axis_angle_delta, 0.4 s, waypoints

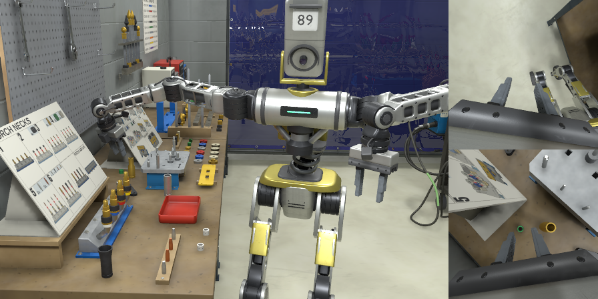R 2 -715 98, -37 13 -92, 32 95 0, 34. L 375 223 183, 0 0 -100, -46 -89 0, 47. Base. Camera 1493 156 618, -92 -27 -29, -28 96 1

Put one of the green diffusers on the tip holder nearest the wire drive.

right position: -1.4 -0.7 -5.0; rotation: 0.08 0.45 -0.89 4.4
left position: 0.0 0.0 0.0; rotation: 0.83 0.55 -0.07 0.1
base: 0.0 0.0 0.0
